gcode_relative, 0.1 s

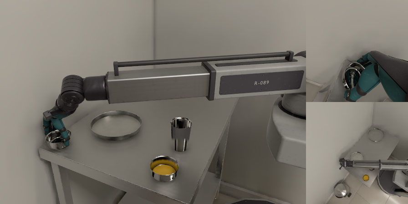R 798 407 33, 0 1 -100, 99 -17 0, 90, tips 15 -5 122, 21 99 120, 4 101 123, -12 100 120, -28 98 100. Camera 180 906 519, 40 -81 -44, -90 -44 0

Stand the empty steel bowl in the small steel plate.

G91 G1 X0.0 Y0.0 Z0.0 A0.0 B0.0 C0.0 S72.6
M100 (thumb) 0.0 2.4 0.1
M100 (index) 0.0 -1.1 -0.2
M100 (ring) 0.0 -1.1 0.1
